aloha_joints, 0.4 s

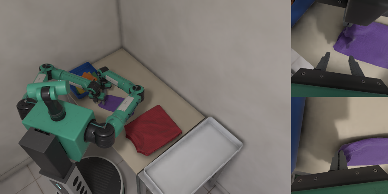R joints 79 8 -94 75 -86 90 59, 563 41 38, -27 -4 -96, 15 -99 0, 2. L joints 77 25 -94 117 -111 89 -79, 462 33 63, 11 2 -99, 14 -99 0, 55. Torso joints 639. Base. Camera -449 -680 1543, 58 21 -79, 34 -94 0
[1.350, 0.428, -1.639, 2.034, -1.936, 1.546, -1.375, 0.50, 1.372, 0.133, -1.645, 1.303, -1.500, 1.564, 1.026, 0.02, 0.639, 0.000, 0.000, 0.000]

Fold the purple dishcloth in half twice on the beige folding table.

[1.340, 0.456, -1.637, 1.999, -1.878, 1.498, -1.565, 0.50, 1.353, 0.079, -1.632, 1.158, -1.420, 1.645, 0.939, 0.01, 0.639, 0.000, 0.000, 0.000]
